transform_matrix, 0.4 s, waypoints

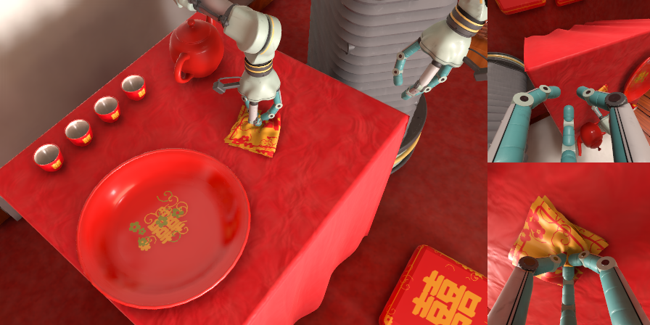R 427 -396 14, 10 -4 -99, -90 42 -11, 2, tips 0 -11 143, 8 3 141, -7 3 141. L 499 -90 143, 7 -42 -90, 88 -40 25, 30, tips 0 23 147, 20 -12 146, -20 -12 147. Camera 1092 -439 831, -55 -1 -83, 10 99 -7
right matrix: -0.420 -0.902 0.101 0.427 -0.908 0.418 -0.044 -0.396 -0.002 -0.110 -0.994 0.014; gripper: 0.002; thumb: 0.000 -0.011 0.143; index: 0.008 0.003 0.141; middle: -0.007 0.003 0.141
left matrix: 0.465 0.883 0.067 0.499 0.814 -0.397 -0.425 -0.090 -0.348 0.252 -0.903 0.143; gripper: 0.030; thumb: 0.000 0.023 0.147; index: 0.020 -0.012 0.146; middle: -0.020 -0.012 0.147

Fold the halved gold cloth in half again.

right matrix: -0.421 -0.900 0.111 0.437 -0.907 0.419 -0.049 -0.397 -0.003 -0.121 -0.993 0.044; gripper: 0.018; thumb: 0.000 0.009 0.130; index: -0.017 -0.010 0.121; middle: 0.018 -0.010 0.121
left matrix: 0.472 0.879 0.064 0.500 0.810 -0.404 -0.426 -0.090 -0.348 0.253 -0.903 0.143; thumb: 0.000 0.024 0.147
